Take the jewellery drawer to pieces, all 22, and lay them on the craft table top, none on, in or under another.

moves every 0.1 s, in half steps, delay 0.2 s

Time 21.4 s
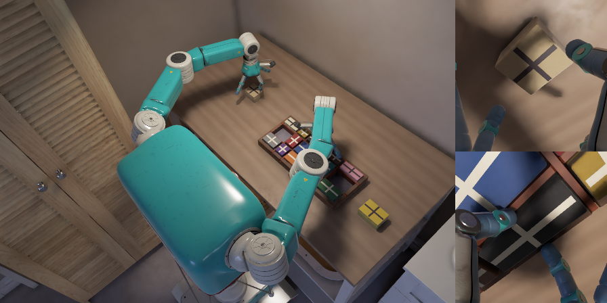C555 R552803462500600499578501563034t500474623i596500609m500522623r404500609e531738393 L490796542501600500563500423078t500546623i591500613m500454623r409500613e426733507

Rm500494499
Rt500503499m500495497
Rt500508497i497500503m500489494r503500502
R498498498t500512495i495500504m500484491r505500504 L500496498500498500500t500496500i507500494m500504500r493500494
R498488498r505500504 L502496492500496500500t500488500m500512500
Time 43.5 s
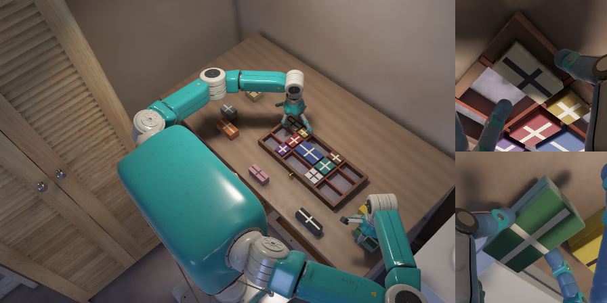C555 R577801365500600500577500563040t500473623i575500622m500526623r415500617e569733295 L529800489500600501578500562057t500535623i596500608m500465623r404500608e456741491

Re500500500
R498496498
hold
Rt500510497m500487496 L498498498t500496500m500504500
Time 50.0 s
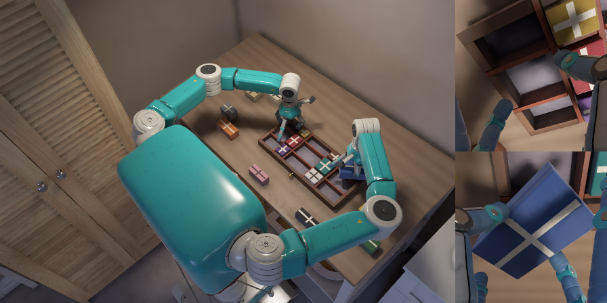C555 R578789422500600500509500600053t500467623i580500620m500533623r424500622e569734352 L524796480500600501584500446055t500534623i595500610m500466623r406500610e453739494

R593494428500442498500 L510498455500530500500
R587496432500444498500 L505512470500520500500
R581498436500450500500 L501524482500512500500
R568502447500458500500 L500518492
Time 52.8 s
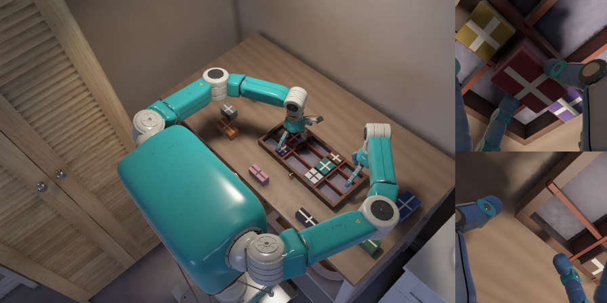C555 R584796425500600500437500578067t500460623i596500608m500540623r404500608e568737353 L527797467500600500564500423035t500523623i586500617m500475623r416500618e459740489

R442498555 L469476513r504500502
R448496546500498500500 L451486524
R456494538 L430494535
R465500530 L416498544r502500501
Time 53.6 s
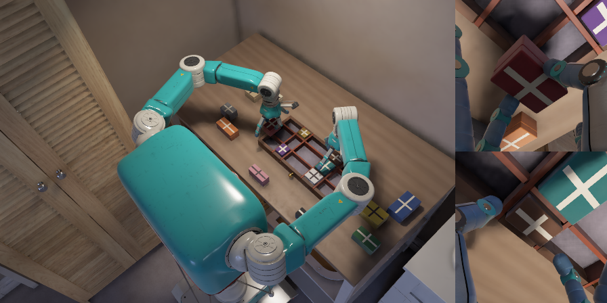C555 R564798444500600500437500577067t500460623i596500608m500540623r404500608e557739372 L504789480500600501564500423035t500523623i581500620m500475623r422500621e439735503

R498498498 L432504535
L447512526
L465524518
L478538511
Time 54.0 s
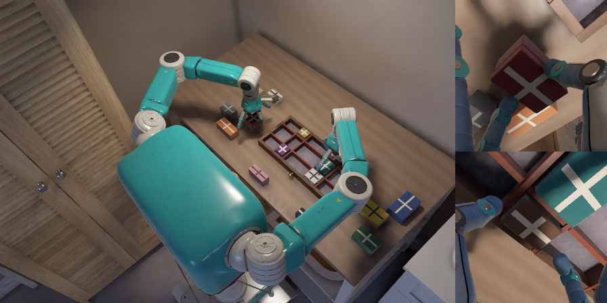C555 R564800444500600500437500577067t500460623i596500608m500540623r404500608e556739373 L488790489500600501564500423035t500523623i581500620m500475623r422500621e420733509

L490552504
L496558500
L500544500
L500526498
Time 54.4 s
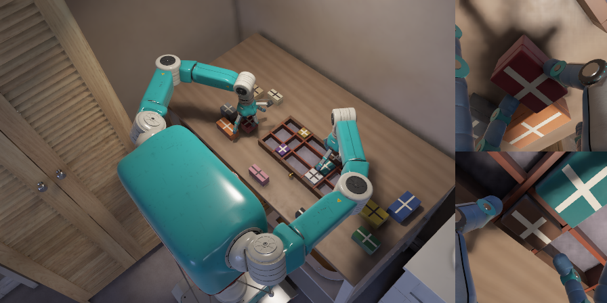C555 R564800444500600500437500577067t500460623i596500608m500540623r404500608e556739373 L484800491500600500564500423035t500523623i581500620m500475623r422500621e414737509

L498510498
hold
hold
R498512500t500506500m500494500 L498500500t500492497i503500498m500512496r501500500
R496526498500502500500t500512500m500488500 Lt500498499i501500500m500503499r501500500
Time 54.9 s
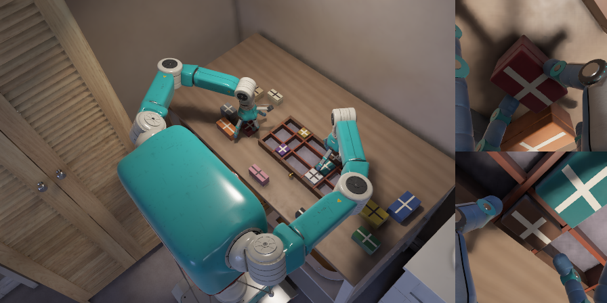C555 R564800444500600500437500577067t500460623i596500608m500540623r404500608e556739373 L484806491500600500564500423035t500523623i581500620m500475623r422500621e415740508

R496520498t500512500 Lt500501500m500499500r499500500
R498506500t500513500m500488500 L498496498t500502500m500498500r499500500
Rt500505500m500499500 L498478498t500503500m500497500
Rt500506498i498500502m500493498r501500501 L500460498t500506500i502500499m500495500r498500499
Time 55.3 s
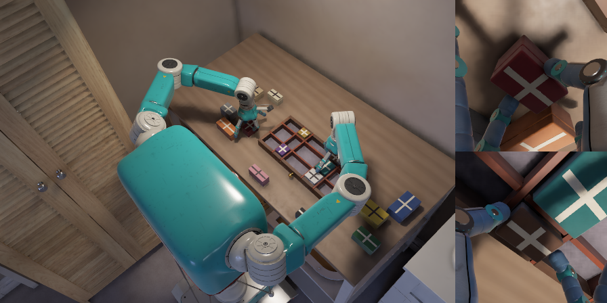C555 R564804444500600500437500578050t500469624i596500608m500532623r404500608e556741373 L484806491500600500564500423037t500524623i581500620m500474623r423500621e415740508

Rt500510495i495500504m500486494r504500503 L504450494t500509500i508500494m500492500r491500494
R500498498t500512494m500481493r507500505 L509452488t500507500m500494500r487500491
R500486498i495500504m500482494 L521468479i510500492r487500491
R500470498t500513496i495500504m500482494r505500504 L530488467i510500493r490500493
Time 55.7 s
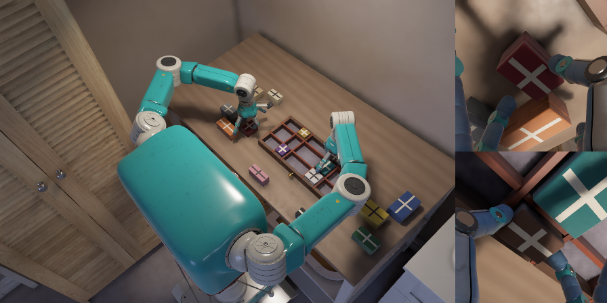C555 R564804444500600500437500578048t500470624i595500610m500531623r405500609e555741373 L484799491500600501564500423047t500530623i584500618m500470623r420500620e415737509

R500452498i495500504r506500504 L540496456i508500494
R498442498i494500504 L548496448r496500497
R498446494500502500500i494500504r506500504 L551498444i504500496r497500498
R499458484500508500500i494500504r506500503 L551498444i503500497
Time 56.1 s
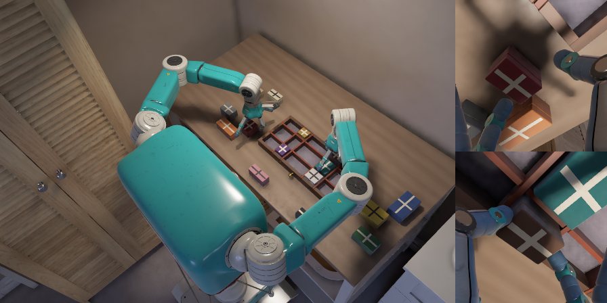C555 R564799444500600500437500578047t500471623i589500615m500531623r412500615e557739372 L491796484500600500564500423055t500534623i592500613m500466623r406500611e423737508

R498472464500516500500i494500503r506500503 L553498443
R497486442500526500500r506500503 L551498444i502500498r499500499
R498494418500540500500e546502418 L548496446500502500500i502500498
R499494398500550500500i496500502r504500502 L544496452
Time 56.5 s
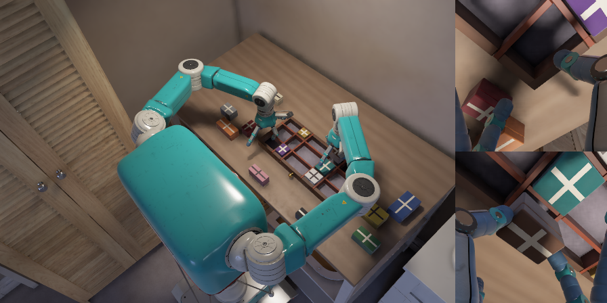C555 R564790440501600500442500582047t500471623i582500619m500531623r419500619e561735368 L503796472500600500564500423055t500534623i593500611m500466623r405500610e438740503

R499496388500554502500 L536496460i502500498
R499498384500556502500 L528500467i504500496
R498498382498556500500 L519512477
R498498382498556500500 L509524488
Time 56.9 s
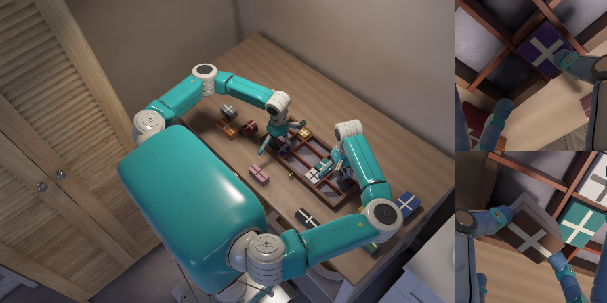C555 R563789420501600501474500597047t500471623i578500621m500531623r423500621e570736347 L512796461499600500563501422055t500534623i592500612m500466623r405500610e450741496

R499498384500556502500 L502518494
R497498384500556502500
R497498384498556502500
R497496386498556500500
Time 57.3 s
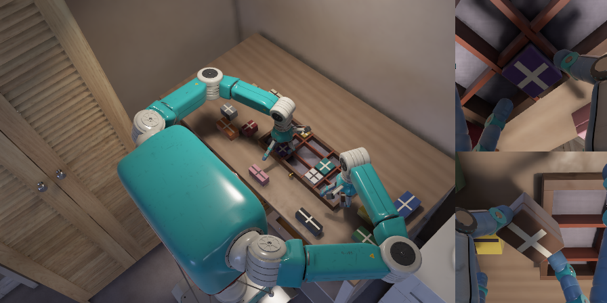C555 R563789394501600500517499599047t500471623i576500622m500531623r424500621e574736322 L515800458500600500563500422055t500534623i592500612m500466623r405500610e453743493

R497496390500554500500
R497498396500550500500
R498502414500542500500
R499508432500532500500
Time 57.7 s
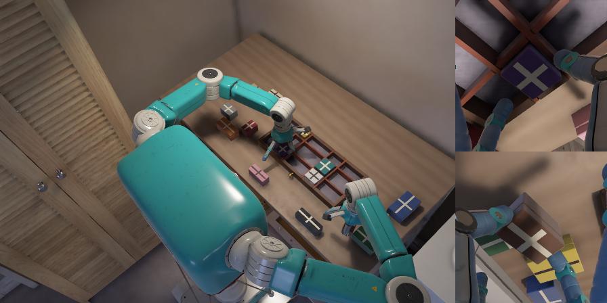C555 R563789369501600500556500583047t500471623i576500622m500531623r424500621e570731297 L515800458500600500563500422055t500534623i592500612m500466623r405500610e453743493

R500520452498522502500
R499534470498514502500 L500496500
R499550486
R498558496500502500500
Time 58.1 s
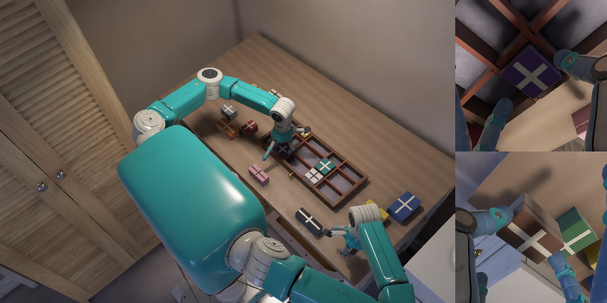C555 R562792353500600500575500566047t500471623i576500622m500531623r424500621e563725282 L515800458500600500563500422055t500534623i592500612m500466623r405500610e453743493

R498548500e504522508
R498530498e502514506
R500512500e500510502
Re500504500
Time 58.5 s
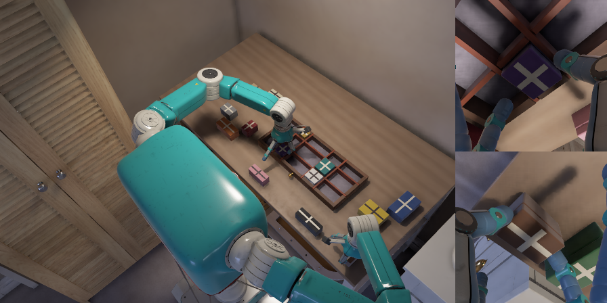C555 R562804351499600499577501563047t500471623i576500622m500531623r424500621e563730282 L515800458500600500563500422055t500534623i592500612m500466623r405500610e453743493

hold
hold
Rt500510497i499500500m500486496 L498512498t500495500m500505500r499500499
R500498498t500503499i499500500m500495499 L498524498t500488500m500513500
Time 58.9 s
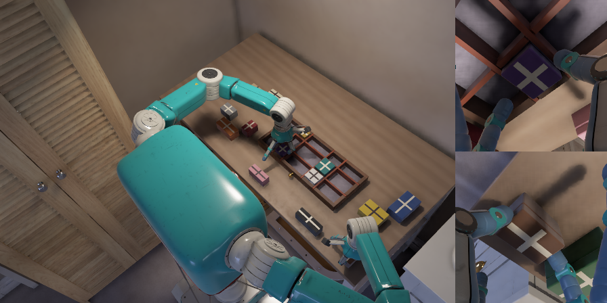C555 R562806351500600499577501563047t500471623i576500622m500531623r424500621e563731282 L515800458500600500563500422055t500534623i592500612m500466623r405500610e453743493

Rt500499500i501500500m500501500 L498520498t500488500
R500494500t500498500i501500500m500502500 L498508500t500487500m500513500
R498478498t500497500m500503500 Lt500496499m500504499
R498460500t500496500m500504500 L498498500500498500500t500495497i503500497m500509496r499500499
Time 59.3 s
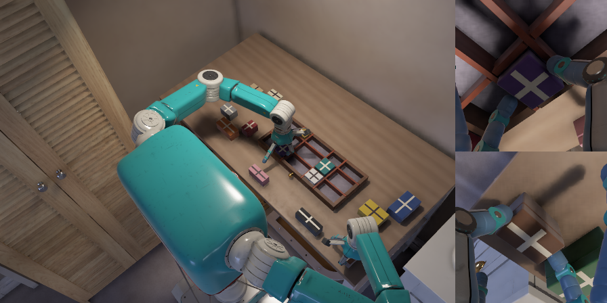C555 R562806351500600500577501563049t500470623i575500622m500532623r424500621e563731282 L515804458500600500563500422038t500525623i592500612m500474624r405500610e453745493

R496450506500496498500t500491500i509500495m500508500r491500495 Lt500492495i501500500m500516492r502500502
R495452514500490500500t500493500i514500491m500506500r488500494 Lt500489494i497500502m500518491r505500504
R491468530500480500500i514500491r485500491 L500486498i496500503m500517493r506500505
R486488545500472500500i511500492r488500492 L500472498t500487495i495500504r506500505
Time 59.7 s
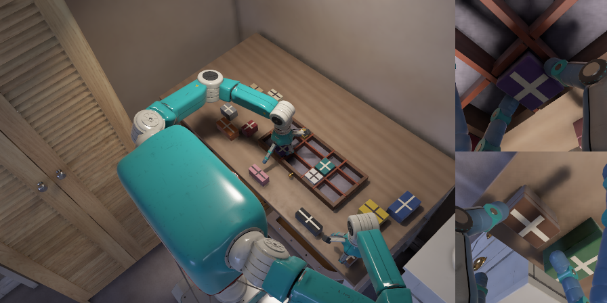C555 R562799352500600499577500564058t500465624i577500621m500536623r423500621e563727282 L515804458500600500564500423036t500524623i592500612m500475623r406500611e452745493

R481496561500462500500i508500494r491500493 L500454500i494500504r505500504
R477496575500456500500i506500495r494500495 L498442500
R476496579500452500500 L494444500
R476496579500450500500r498500498 L486456503i496500502r502500501
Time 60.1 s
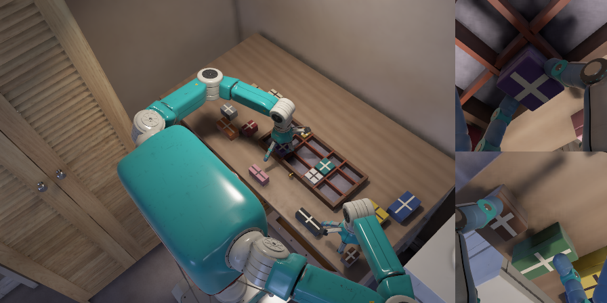C555 R559796362500600500561500579066t500460623i592500612m500540623r408500612e567731291 L515799458500600500564500423035t500524623i587500616m500476623r412500616e453742493

R476494579500452500500 L469472511i495500503
R474494581502452500500 L451484518
R474496581502452500500 L429492529i496500502m500518492
R476498579500452500500 L415496534
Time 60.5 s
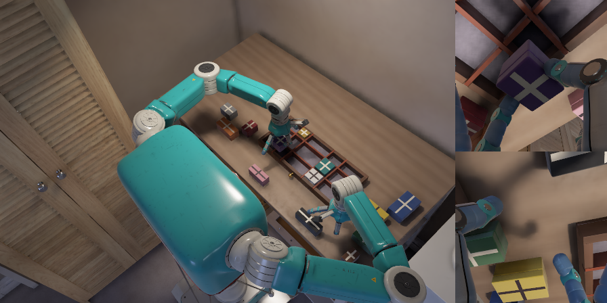C555 R554795379500600499529501596066t500460623i596500609m500540623r404500609e572739310 L512790459500600500564500423035t500524623i582500619m500476623r417500619e450738496

R476498579500452498500 L412498534
R474498579502452498500e492498586 L413498534i498500501m500517493
R474496577502452500500 L427502527
R474494577500452500500 L441508521
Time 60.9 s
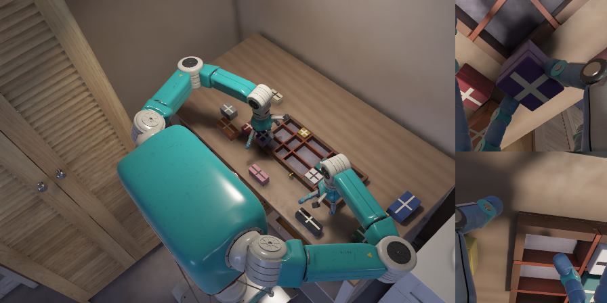C555 R549796398500600500491500600066t500460623i596500609m500540623r404500608e573742329 L495790466500600500564500423035t500524623i578500621m500476623r419500620e434737505

R477496573500454500500 L461522514
R479496567500458500500 L474534509
R483496555502466500500 L488548505
R486498541502474500500 L496556500
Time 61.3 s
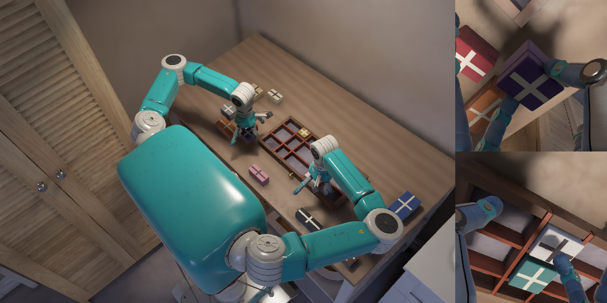C555 R544796415500600500456500590066t500460623i596500609m500540623r404500608e569741347 L482793472500600500564500423035t500524623i576500622m500476623r419500620e420737508

R491512526502482500500 L500546498
R495524516500490500500 L500528498
R496518506500496500500 L498512498
hold
